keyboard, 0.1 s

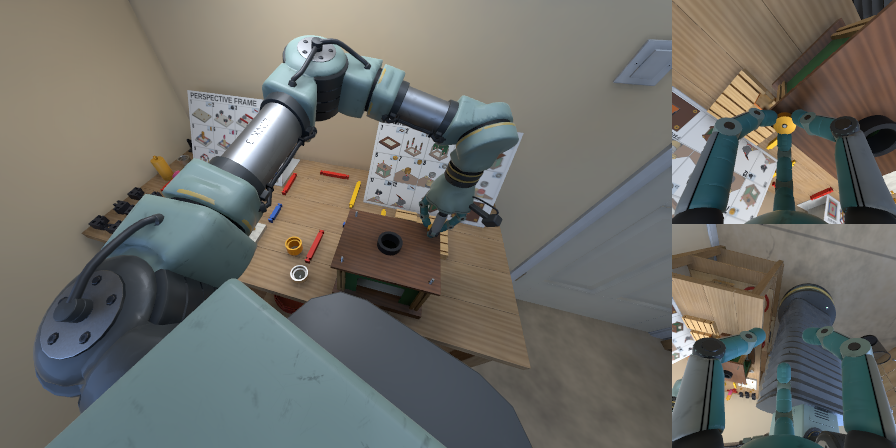R 527 278 -67, -24 96 17, -58 0 -82, 49, tips 0 -33 147, 28 16 147, -28 16 146. L 234 421 339, 0 100 0, -49 0 -87, 20, tips 0 19 146, 15 -9 146, -15 -8 146. Base. Head 35 50. Camera 599, 0 77 64, 100 0 0

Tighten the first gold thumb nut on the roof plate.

L> a1 e1 x14 thumb 0 4 2 index 4 -3 2 middle -5 -2 2
